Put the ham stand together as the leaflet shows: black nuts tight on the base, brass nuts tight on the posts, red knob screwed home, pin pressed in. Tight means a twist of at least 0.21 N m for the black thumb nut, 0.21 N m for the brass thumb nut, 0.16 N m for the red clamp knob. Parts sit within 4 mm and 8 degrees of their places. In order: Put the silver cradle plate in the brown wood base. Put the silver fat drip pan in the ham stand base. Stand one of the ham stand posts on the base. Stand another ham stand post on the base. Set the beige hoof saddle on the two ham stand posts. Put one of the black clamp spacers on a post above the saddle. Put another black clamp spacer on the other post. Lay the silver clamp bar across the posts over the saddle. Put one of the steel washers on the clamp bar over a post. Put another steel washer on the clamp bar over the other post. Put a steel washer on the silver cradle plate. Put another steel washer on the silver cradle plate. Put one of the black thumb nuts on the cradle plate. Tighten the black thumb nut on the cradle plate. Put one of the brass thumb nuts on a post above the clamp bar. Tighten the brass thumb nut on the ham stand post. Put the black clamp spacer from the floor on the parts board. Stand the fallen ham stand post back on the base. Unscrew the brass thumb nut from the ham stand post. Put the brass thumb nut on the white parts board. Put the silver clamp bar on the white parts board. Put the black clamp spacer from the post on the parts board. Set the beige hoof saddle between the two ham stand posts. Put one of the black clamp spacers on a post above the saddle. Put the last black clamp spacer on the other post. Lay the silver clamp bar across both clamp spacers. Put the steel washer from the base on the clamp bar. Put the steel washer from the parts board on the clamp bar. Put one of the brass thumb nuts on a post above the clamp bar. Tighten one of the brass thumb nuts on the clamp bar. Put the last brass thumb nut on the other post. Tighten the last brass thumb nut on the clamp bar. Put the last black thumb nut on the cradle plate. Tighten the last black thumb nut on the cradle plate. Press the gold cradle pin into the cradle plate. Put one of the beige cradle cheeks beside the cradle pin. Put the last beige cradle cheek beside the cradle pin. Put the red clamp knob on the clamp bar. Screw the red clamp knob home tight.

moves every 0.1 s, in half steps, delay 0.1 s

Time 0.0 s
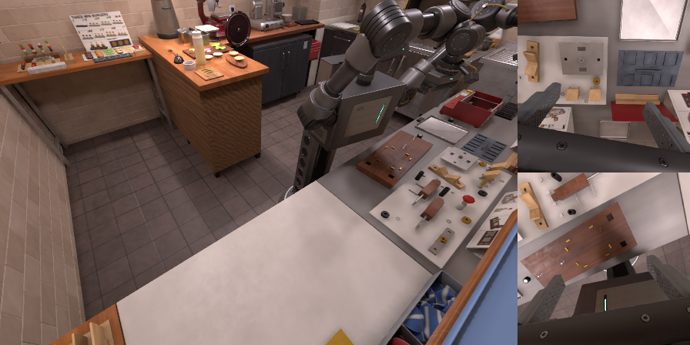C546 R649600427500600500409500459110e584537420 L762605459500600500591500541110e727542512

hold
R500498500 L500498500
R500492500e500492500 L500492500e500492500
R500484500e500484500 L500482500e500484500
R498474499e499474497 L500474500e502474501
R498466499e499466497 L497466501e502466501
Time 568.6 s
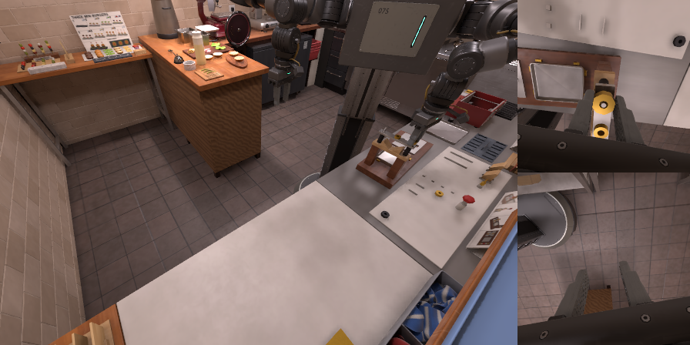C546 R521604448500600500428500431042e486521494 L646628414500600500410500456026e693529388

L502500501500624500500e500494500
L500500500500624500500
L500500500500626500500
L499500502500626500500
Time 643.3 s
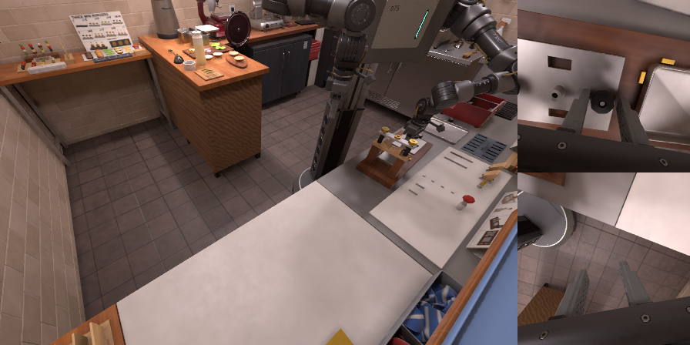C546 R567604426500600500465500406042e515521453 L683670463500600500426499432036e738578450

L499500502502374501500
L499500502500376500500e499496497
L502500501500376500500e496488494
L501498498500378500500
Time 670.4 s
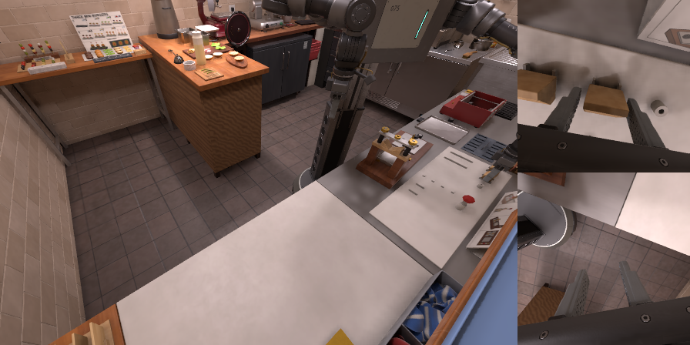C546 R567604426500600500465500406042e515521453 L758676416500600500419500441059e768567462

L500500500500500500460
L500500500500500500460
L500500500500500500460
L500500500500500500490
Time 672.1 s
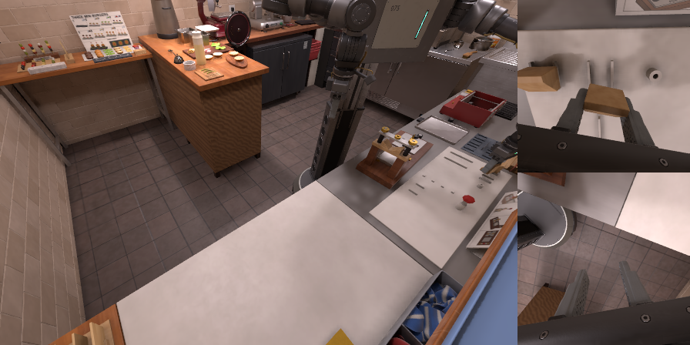C546 R567604426500600500465500406042e515521453 L753668421501600500405501468043e772561464

L440474555502570501500
L440474557502570501500
L437474558502570501500
L436476560502572501500
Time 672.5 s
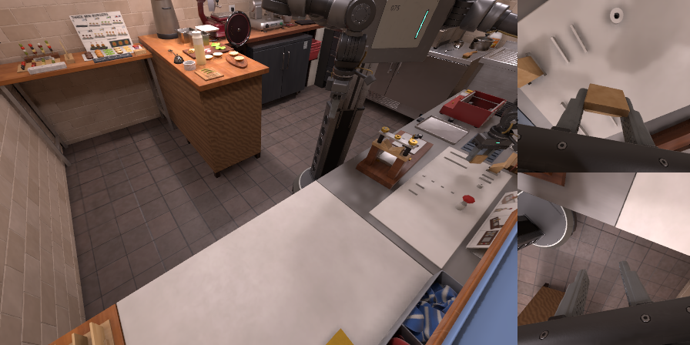C546 R567604426500600500465500406042e515521453 L741663431501600500401501515043e774555464

L436476560501570498500
L434478561501570498500e481480479
L434478561502570501500e478492480
L434478561502570501500e481504483
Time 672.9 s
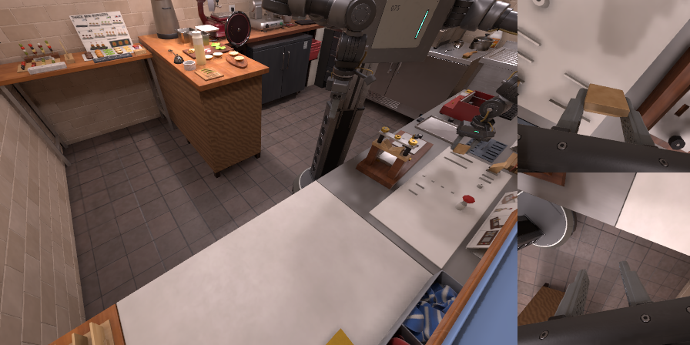C546 R567604427500600500465500406042e515521453 L728658443502600500419502559043e772551462

L434478559502570501500
L434478559501570498500
L434478559501570498500
L433478563501570498500
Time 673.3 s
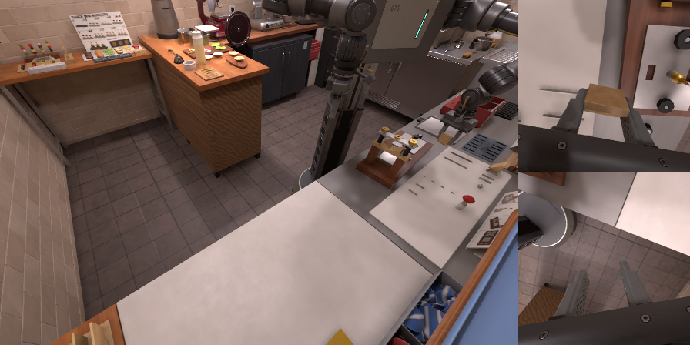C546 R568604427500600500465500406042e515521453 L716654455502600500455501590043e766551457

L433478563501570498500
L434480561500570500500
L434486559500570500500
L440496555500570500500e403516462
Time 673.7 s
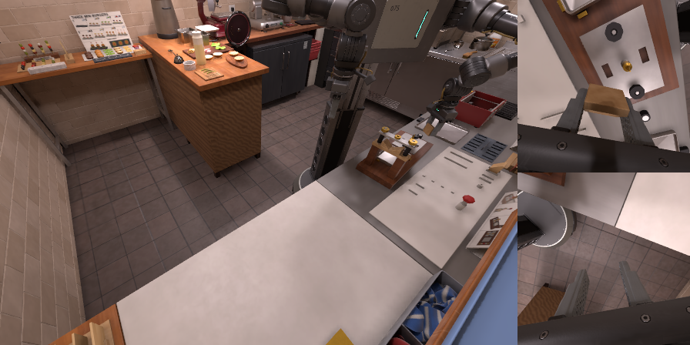C546 R567604426500600500465500406042e515521453 L702650467502600498502502600043e753552449

L445506551500570500500
L452524543502570501500
L460542535502568501500
L474554526504562502500
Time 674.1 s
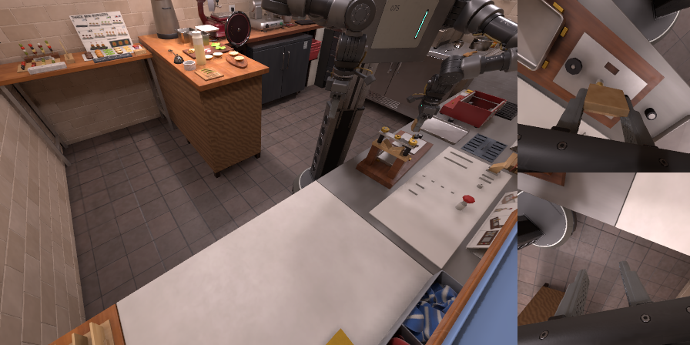C546 R567604426500600500465500406042e515521453 L692653476502600498547501588043e736557443

L483560519504556502500
L494550510502540501500
L498538504502526501500
L500518500500514500500
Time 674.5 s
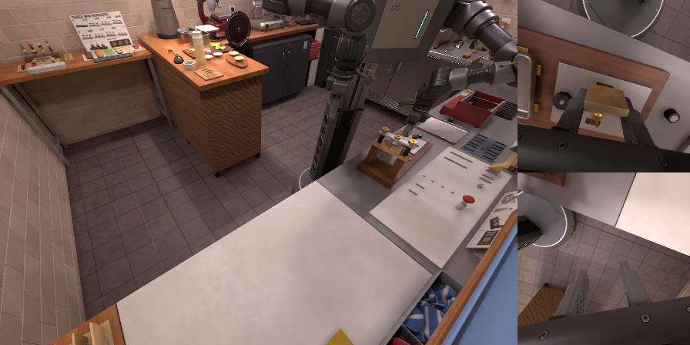C546 R568604426500600500465500406042e515521453 L689663479501600499574500567043e733569445

hold
hold
hold
hold
L501506503
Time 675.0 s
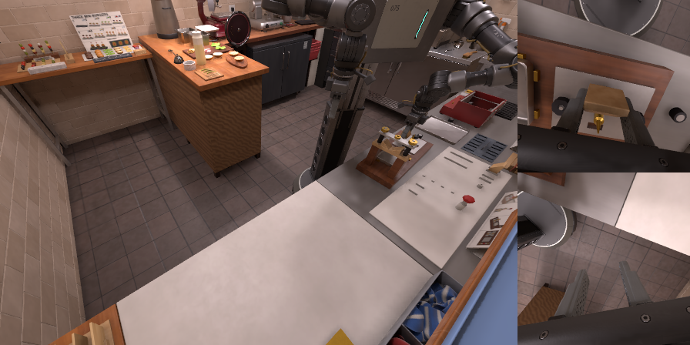C546 R567604426500600500465500406042e515521453 L689665479501600499577500564043e734571446

L501512503
L501514503
L500512500501500503500
hold
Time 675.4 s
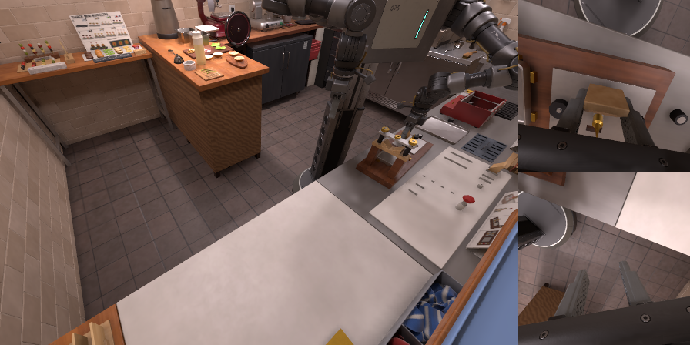C546 R567604426500600500465500406042e515521453 L689666479501600499577500564043e734573446

hold
hold
hold
hold
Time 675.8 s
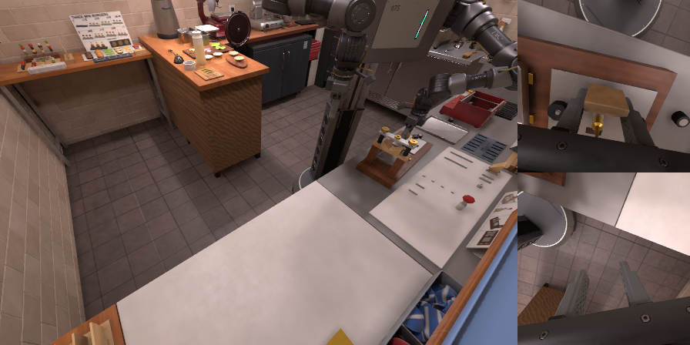C546 R567604426500600500465500406042e515521453 L689667479500600500577501564043e736574447

L499502502499500497500
L499504502
L500506500
L500508500
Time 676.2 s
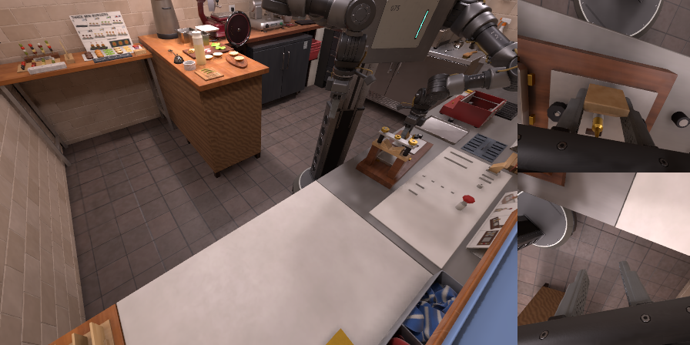C546 R567604426500600500465500406042e515521453 L689668479501600499577500564043e734574447

L500508500e496502500
L499508502
L500498500
L499494502
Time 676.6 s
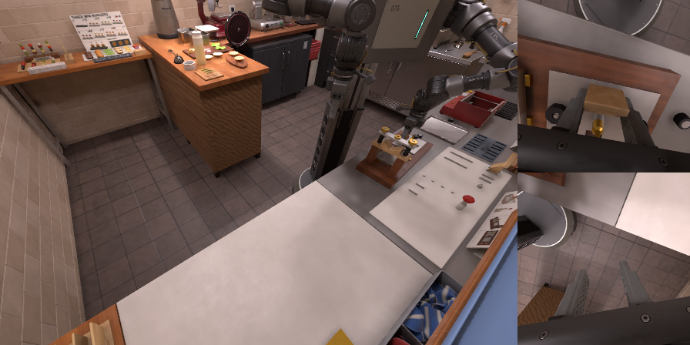C546 R567604426500600500465500406042e515521453 L689669479501600499577500564043e734575447

hold
hold
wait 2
L499502502
L499504502
